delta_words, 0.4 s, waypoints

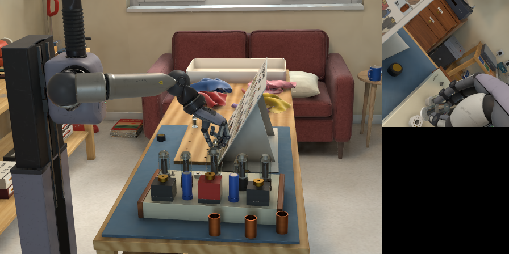R 52 570 1564, 0 100 1, 99 0 -13, 11, tips 13 28 104, 20 51 105, 4 52 105, -8 36 47. Base. Camera 718, -1 31 95, 100 3 0

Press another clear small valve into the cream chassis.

R right 4 down 30 near 16 tipaway 0 close 11t501516495i498493497m500492496r500500500 B500500500
